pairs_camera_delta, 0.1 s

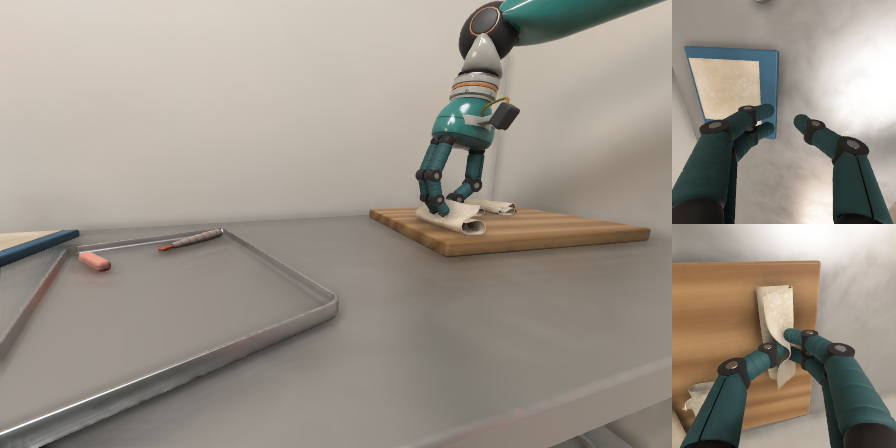R 163 -28 396, -18 97 16, -96 -14 -26, 0, tips 0 -4 145, 12 8 146, -12 8 146. L -420 -23 204, -6 92 38, 29 38 -88, 21, tips 0 20 145, 12 -19 146, -12 -18 147. Base. Head -18 12. Camera 956, 0 -98 -21

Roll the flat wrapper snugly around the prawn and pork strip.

R: position x=-2 y=+1 z=+0 rotation rx=+0.5 ry=+0.5 rz=-1.9 thumb thumb_x=+0 thumb_y=+3 thumb_z=-2 index index_x=+0 index_y=-3 index_z=-2 middle middle_x=+0 middle_y=-3 middle_z=-1 | L: position x=+0 y=+0 z=+0 grip=+1 thumb thumb_x=+0 thumb_y=+0 thumb_z=+0 index index_x=+0 index_y=+0 index_z=+0 middle middle_x=+0 middle_y=+0 middle_z=+0 | base forward=+0 left=+0 turn_left=+0.0
